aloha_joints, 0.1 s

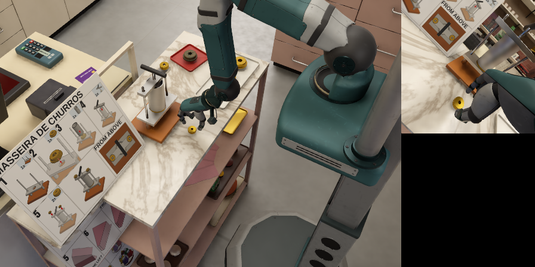R joints -5 66 125 -49 1, 462 49 40, 0 1 -100, 100 8 0, 28, tips 15 17 124, 15 77 126, 6 44 74. Torso joints 938. Base. Camera -27 812 1135, 32 -53 -78, -86 -51 0
[-0.084, 1.159, 2.185, -0.848, 0.010, 0.29, 0.015, 0.017, 0.124, 0.015, 0.077, 0.126, 0.006, 0.044, 0.074, 0.938, 0.000, 0.000, 0.000]

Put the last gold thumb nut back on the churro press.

[-0.088, 1.187, 2.166, -0.857, 0.013, 0.28, 0.015, 0.019, 0.124, 0.015, 0.075, 0.126, 0.006, 0.044, 0.074, 0.938, 0.000, 0.000, 0.000]
